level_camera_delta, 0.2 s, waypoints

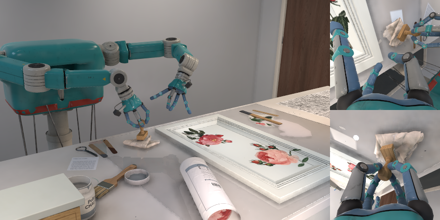R -93 474 1309, 41 91 9, -20 0 98, 21, tips 0 -16 122, 17 0 123, 0 18 122, -18 0 122. L 23 438 1416, -39 84 -39, -29 -51 -81, 22, tips 0 18 123, 93 0 112, 0 -18 123, -94 0 110. Camera 566, 0 30 95, 100 -1 0

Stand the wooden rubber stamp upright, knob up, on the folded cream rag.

R501505499500500500485t500510495i484499492m498485493r518499490 L500500500500500500501t500500499i503500496m500500500r497500497
